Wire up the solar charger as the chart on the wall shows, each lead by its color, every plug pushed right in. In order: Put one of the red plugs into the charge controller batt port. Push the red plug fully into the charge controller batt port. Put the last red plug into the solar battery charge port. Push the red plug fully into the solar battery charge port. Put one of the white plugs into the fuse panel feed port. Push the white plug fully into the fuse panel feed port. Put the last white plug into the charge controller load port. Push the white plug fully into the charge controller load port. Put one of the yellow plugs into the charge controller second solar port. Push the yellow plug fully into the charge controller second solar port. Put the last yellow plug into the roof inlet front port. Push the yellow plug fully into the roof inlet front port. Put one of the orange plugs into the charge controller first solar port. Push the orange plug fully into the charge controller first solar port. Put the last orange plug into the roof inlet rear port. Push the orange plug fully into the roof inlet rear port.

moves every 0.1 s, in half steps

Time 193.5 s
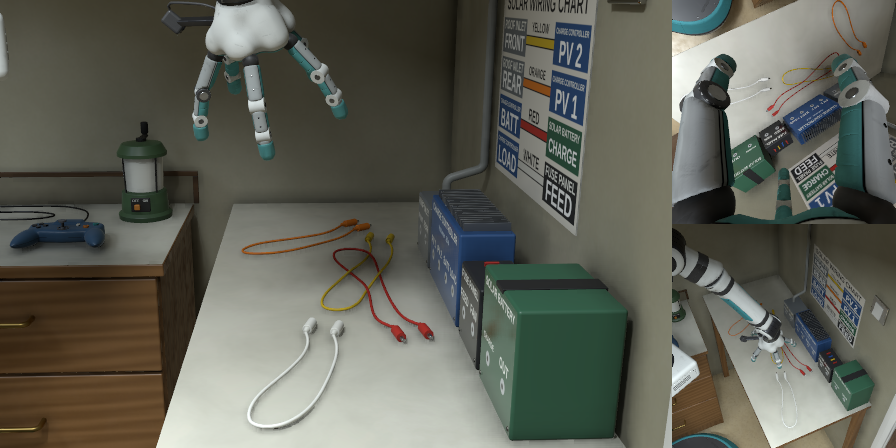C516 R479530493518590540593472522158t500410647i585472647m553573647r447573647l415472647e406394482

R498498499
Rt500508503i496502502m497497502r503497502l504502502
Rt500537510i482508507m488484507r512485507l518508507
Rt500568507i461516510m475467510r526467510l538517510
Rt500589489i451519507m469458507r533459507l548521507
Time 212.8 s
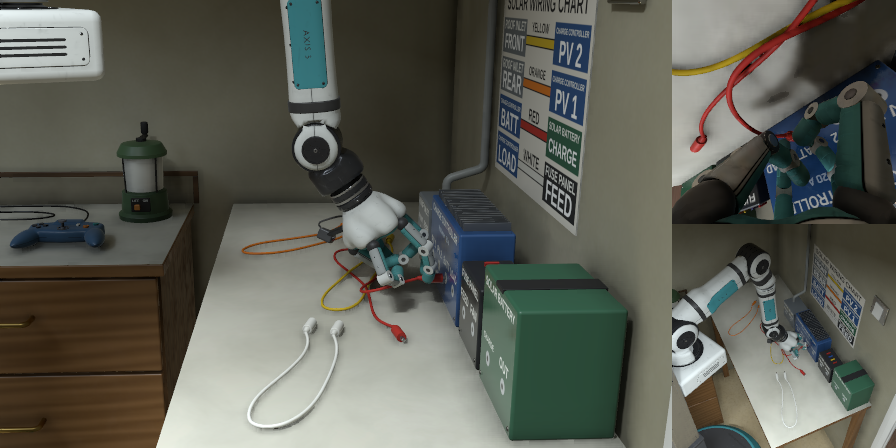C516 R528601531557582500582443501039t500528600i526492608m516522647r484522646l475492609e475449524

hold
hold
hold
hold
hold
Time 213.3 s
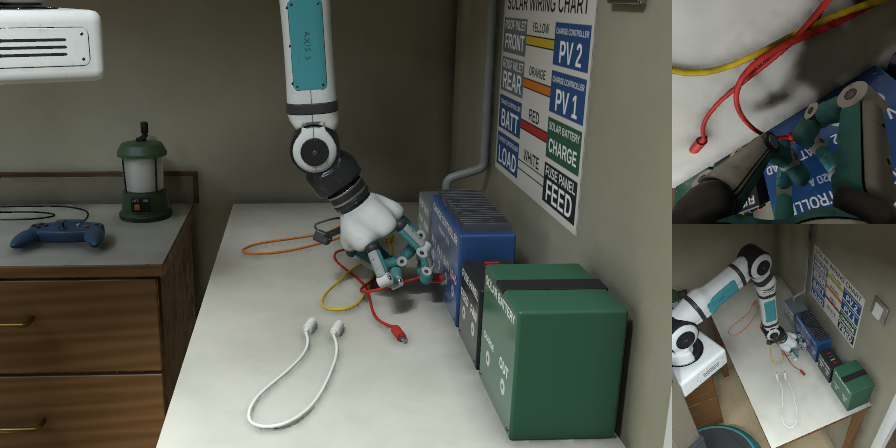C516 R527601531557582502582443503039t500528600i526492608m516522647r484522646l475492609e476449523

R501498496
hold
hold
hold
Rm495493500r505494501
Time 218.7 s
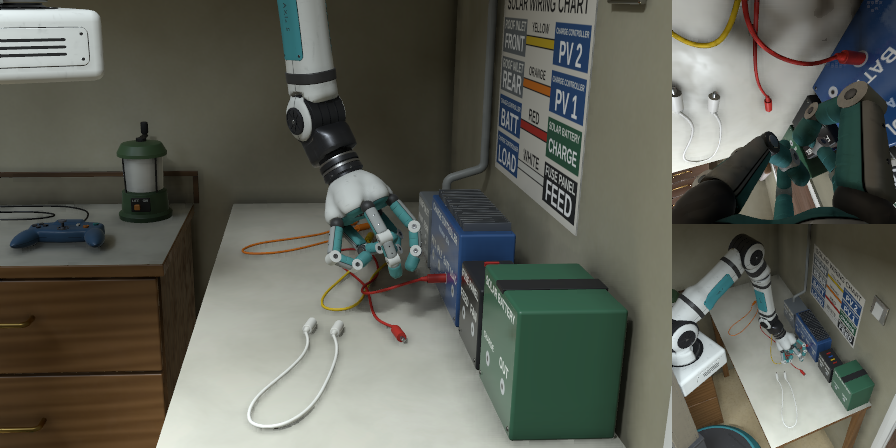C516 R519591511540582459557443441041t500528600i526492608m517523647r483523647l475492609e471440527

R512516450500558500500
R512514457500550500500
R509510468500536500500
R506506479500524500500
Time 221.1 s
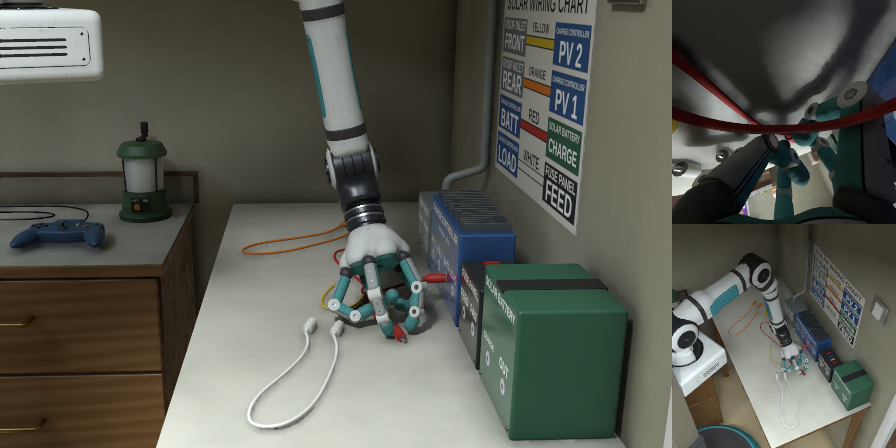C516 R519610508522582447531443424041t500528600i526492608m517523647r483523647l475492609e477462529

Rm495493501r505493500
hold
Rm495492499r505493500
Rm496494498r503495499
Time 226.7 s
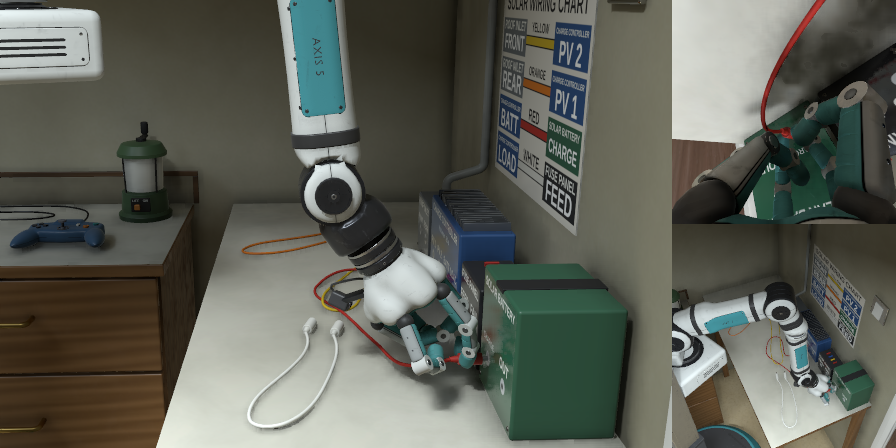C516 R534600461557582501582443501024t500528600i526492608m511510645r488512646l475492609e477449468

R513496500
R511496501
R504496501
R500498500
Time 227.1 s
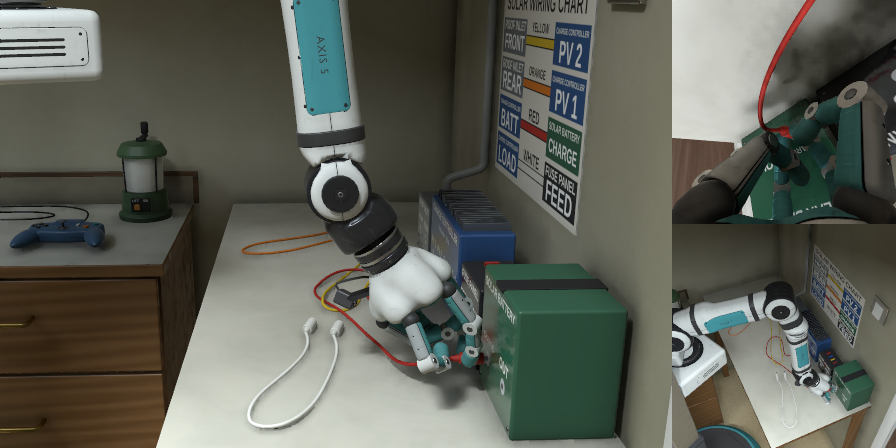C516 R535600462557582501582443501022t500528600i526492608m511508644r488509645l475492609e477449468

R496500499
R494500500
R494498500
hold
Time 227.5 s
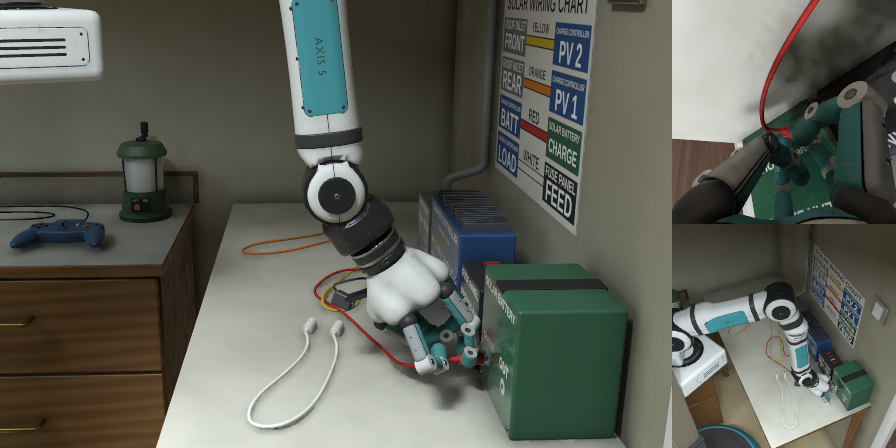C516 R534600462558582500582442501023t500528600i526492608m511510645r488511645l475492609e477449468

hold
Rm505507500r495507500
hold
Rm505506499r495506499
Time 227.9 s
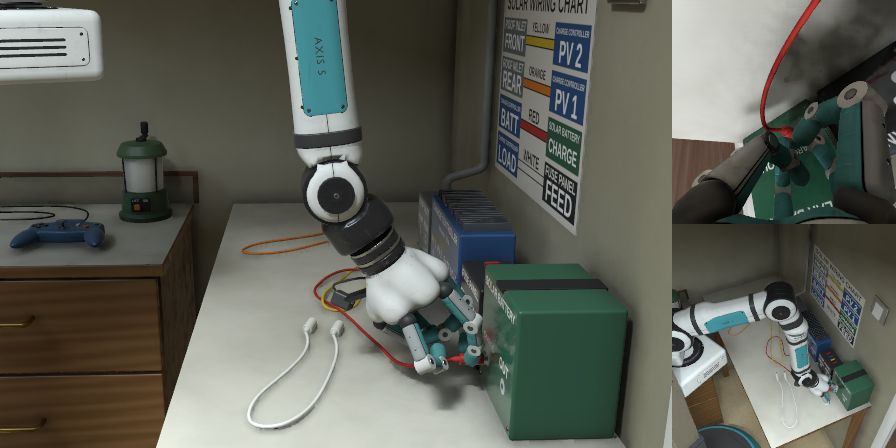C516 R534600461558582501582442501032t500528600i526492608m515515644r485517645l475492609e477449468

Rm505507500r495507500
Rm502506501r498504501
Rm500504502r501503502
Rm498502502
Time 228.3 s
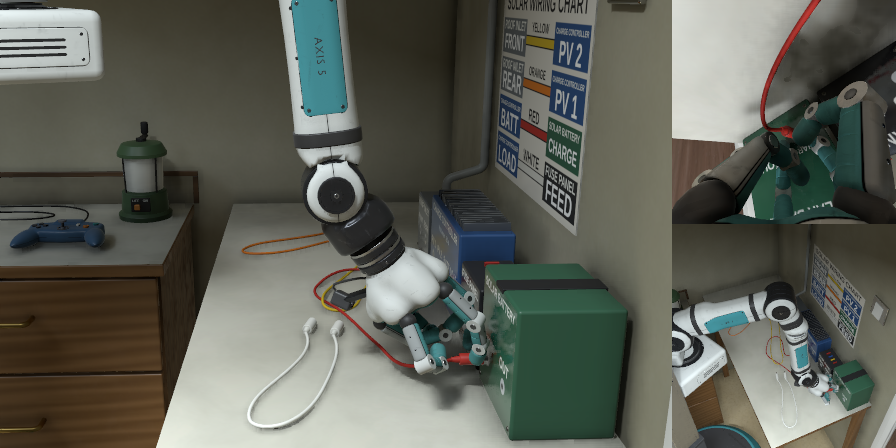C516 R534600461558582501582442501039t500528600i526492608m517521645r483522646l475492609e477449468

hold
hold
R482502501500498500500
R469506501500496500500
R475504501500496500500
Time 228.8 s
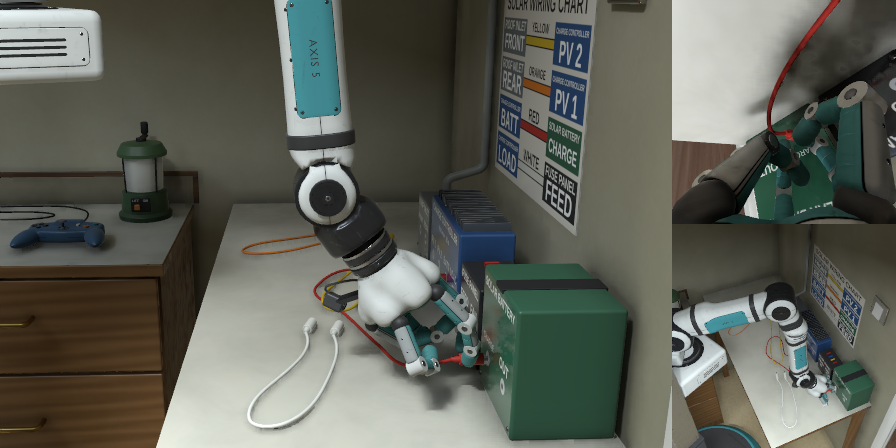C516 R531601462557582501582443502039t500528600i526492608m516522646r484522647l475492609e477449467

R490500501
hold
hold
Rm495494501r505494501
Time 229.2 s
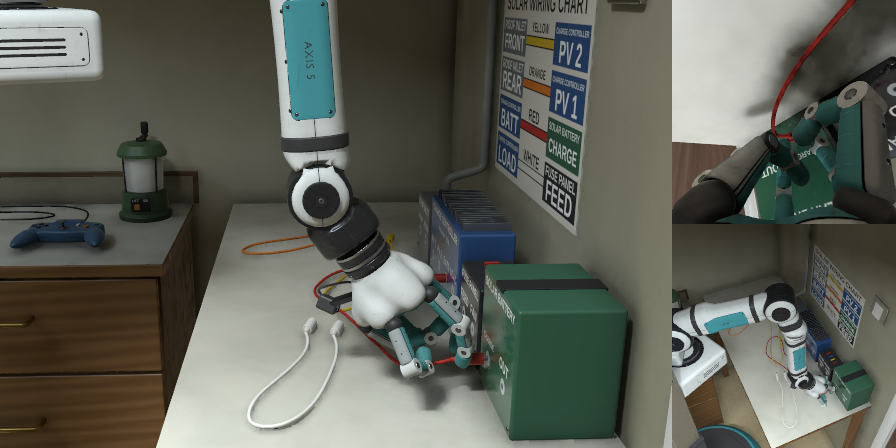C516 R530601462557582502582443503039t500528600i526492608m516522646r484522647l475492609e477450467

hold
Rm495493500r505493500
Rm495493500r505493499
Rm496494499r505493500
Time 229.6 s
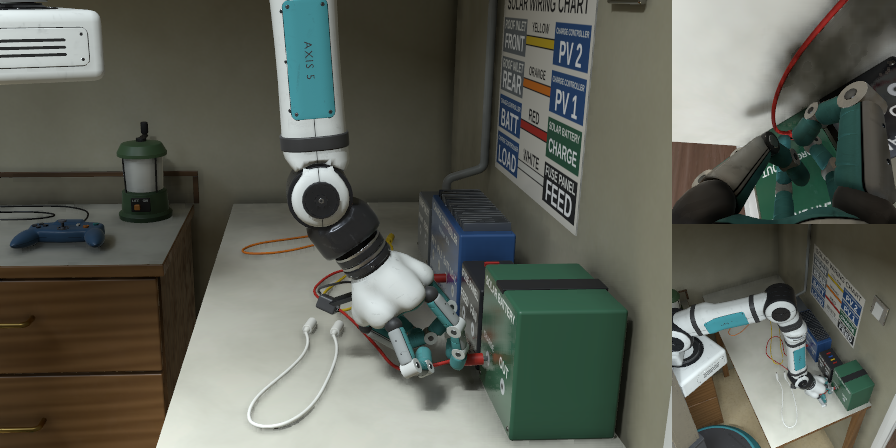C516 R530601462557582502582443503027t500528600i526492608m511515647r489514647l475492609e477450466

Rm495493499r505494499
Rm494492498r506494499
Rm493493497r508492496
Rm491492495r509491494
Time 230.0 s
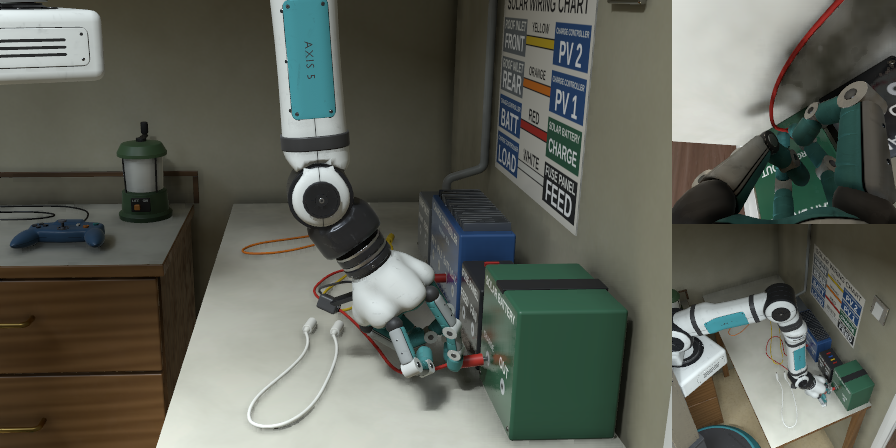C516 R530601462558582502582442503020t500528600i526492608m509510648r491510649l475492609e477449467

Rm490493493r509494494
Rm491496494r508499496
Rm492500496r507503497
R496498501
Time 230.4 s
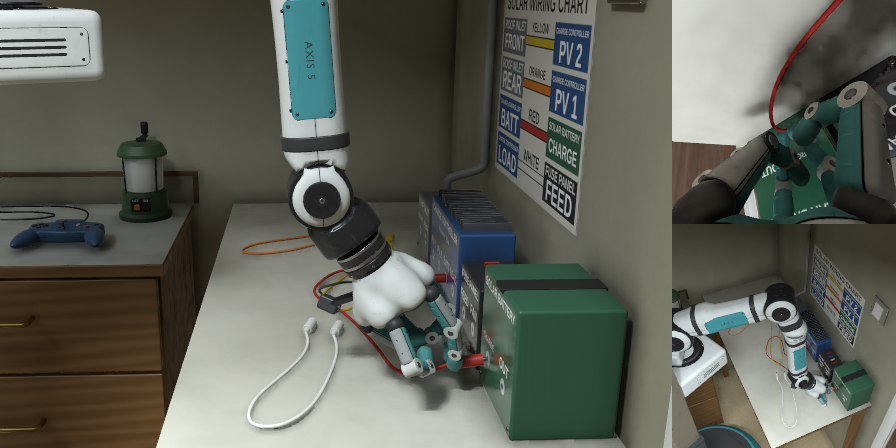C516 R530601462557582502582443503020t500528600i526492608m508510647r491511648l475492609e477450467

R504496499
R515494500
R523492499
R527490500m499502501r502501500
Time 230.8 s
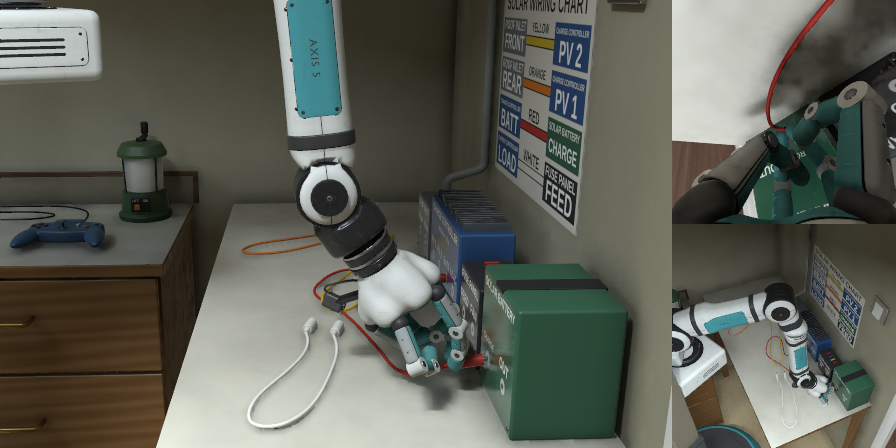C516 R532601462557582502582443503016t500528600i526492608m508505645r491505645l475492609e477449467

R529488500m499507503r504506502
R529486500m497514505r505513505
R527488500m498520507r503517506
R521490500m500522508r500522508
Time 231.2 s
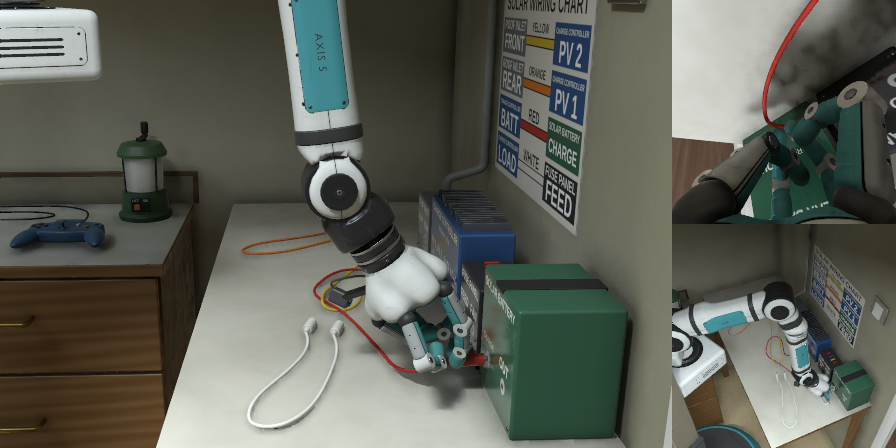C516 R533600462556583502583444502015t500528600i526492608m509502644r492501643l475492609e477449468

R506496498m500522508
R493502498
R494504500m495501499r503509503
R500500500m492488493r505509502
